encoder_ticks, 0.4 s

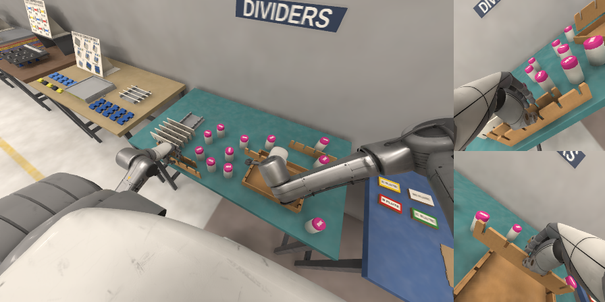R joints 81 27 -117 121 20 -92 139, 539 -5 153, 22 -3 -97, 97 -10 23, 1, tips 18 45 134, 26 62 135, 7 61 134, -11 44 71. L joints -26 27 10 130 34 -55 -3, 401 441 95, 21 -3 -98, -97 10 -21, 17, tips 16 -34 134, 26 -68 135, 6 -67 135, -11 -43 70. Torso joints 905. Base. Camera 121 33 735, 54 24 -80, 41 -91 0
2974,2356,718,3429,2277,1003,3628,1,18,45,134,26,62,135,7,61,134,-11,44,71,1748,2353,2159,3528,2431,1420,2013,17,16,-34,134,26,-68,135,6,-67,135,-11,-43,70,905,0,0,2048

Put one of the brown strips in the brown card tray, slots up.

2943,2396,649,3299,2142,1096,3637,0,20,57,129,24,56,133,7,57,132,-11,43,72,1748,2354,2160,3527,2432,1420,2013,19,16,-33,134,26,-68,135,6,-68,135,-11,-43,71,905,0,0,2048
